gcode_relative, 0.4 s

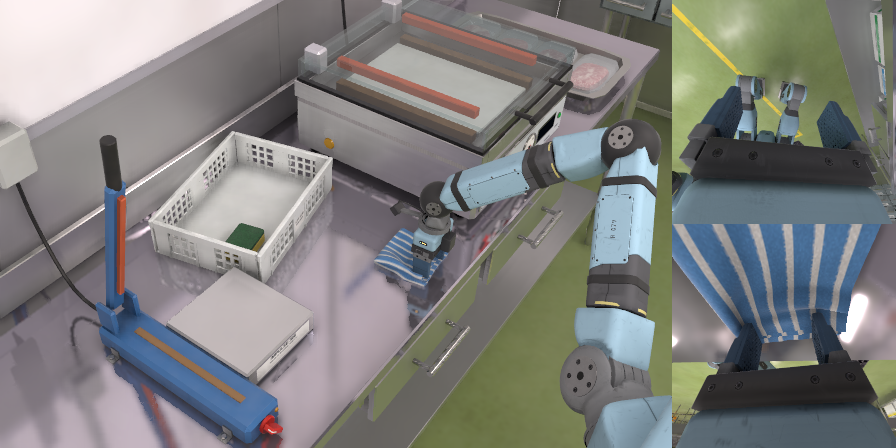R 214 -772 868, 3 4 -100, -64 -76 -5, 63. L 575 -14 1031, 0 0 -100, 0 -100 0, 94. Camera 609 420 2071, -11 -74 -66, -99 15 1

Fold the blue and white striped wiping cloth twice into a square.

T1 G91 G1 X5.0 Y5.5 Z0.0 A-0.3 B0.4 C-0.5 S75.3
